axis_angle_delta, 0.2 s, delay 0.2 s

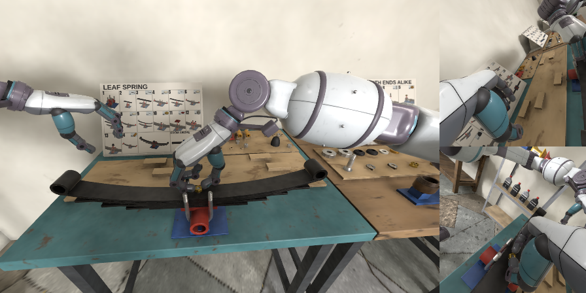R 575 28 100, -2 7 -100, -26 96 7, 3, tips 24 41 133, 27 74 135, 9 55 91. L 719 298 169, 17 -20 -97, -63 73 -26, 57, tips 21 -19 153, 30 -97 155, 6 -96 155. Base. Head -4 31. Camera 267 -6 404, 85 -6 -52, -7 -100 0

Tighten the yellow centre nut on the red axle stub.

right position: 0.0 -0.2 0.0; rotation: -0.01 0.00 -1.00 16.1; gripper: 0.0; thumb: 0.0 0.6 -0.1; index: 0.0 -0.4 -0.1; middle: 0.0 0.0 -0.5
left position: 0.0 0.0 0.0; gripper: 5.7; thumb: 0.0 0.0 0.0; index: 0.0 0.0 0.0; middle: 0.0 0.0 0.0
base: 0.0 0.0 0.0
